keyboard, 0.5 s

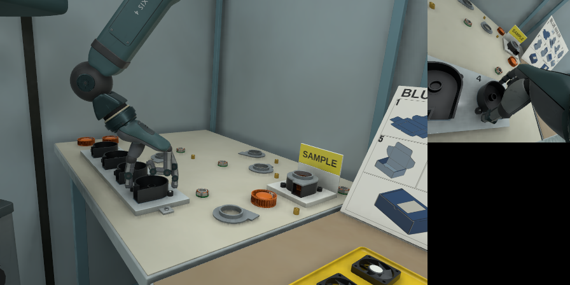R -119 249 613, 0 100 -4, 99 0 13, 55, tips 15 -1 125, 15 94 125, 6 43 74. Base. Camera 286, 1 24 97, 100 -5 0

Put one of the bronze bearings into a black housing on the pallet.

> r23
